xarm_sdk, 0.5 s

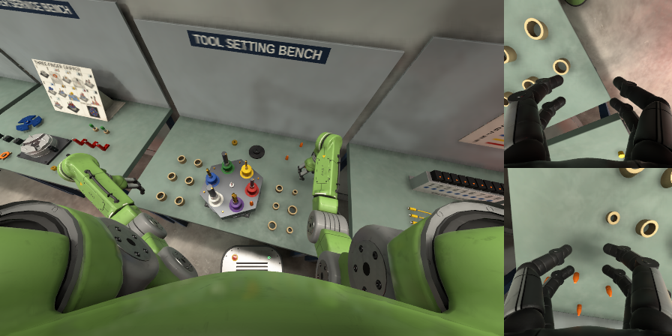R 490 -284 110, 0 1 -100, -4 100 1, 44, tips 18 -30 147, 18 30 146, -18 30 147, -18 -30 147. L 360 535 161, 0 0 -100, -71 71 0, 71, tips 18 43 146, 18 -43 147, -18 -43 147, -18 43 147. Base. Head 0 60. Camera 100 1 863, 50 0 -87, 0 -100 0
right.set_servo_cartesian([490.1, -284.5, 110.3, 179.4, -0.2, -177.7])
right.set_gripper_position(297)
right.move_thumb(18.1, -30.1, 146.9)
right.move_index(18.4, 29.9, 146.5)
right.move_middle(-18.4, 30.0, 146.9)
right.move_ring(-18.4, -30.0, 146.7)
left.set_servo_cartesian([360.1, 535.2, 160.6, -179.8, 0.0, -135.1])
left.set_gripper_position(477)
left.move_thumb(18.5, 43.3, 146.2)
left.move_index(18.4, -43.5, 146.9)
left.move_middle(-18.4, -43.3, 146.6)
left.move_ring(-18.4, 43.2, 146.7)
base.move(0.0, 0.0, 0.0)
head.move(-0.1, 60.0)

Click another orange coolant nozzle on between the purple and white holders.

right.set_servo_cartesian([541.3, -379.8, 73.4, 180.0, 0.2, -193.3])
right.set_gripper_position(296)
right.move_thumb(18.1, -30.2, 146.9)
right.move_index(18.4, 29.8, 147.3)
right.move_middle(-18.4, 30.6, 146.7)
right.move_ring(-18.4, -29.6, 146.7)
left.set_servo_cartesian([360.0, 535.0, 160.8, -179.9, 0.0, -135.1])
left.set_gripper_position(478)
left.move_index(18.4, -43.4, 147.0)
left.move_middle(-18.4, -43.6, 146.6)
left.move_ring(-18.4, 42.9, 146.9)
base.move(0.1, 0.1, 0.0)
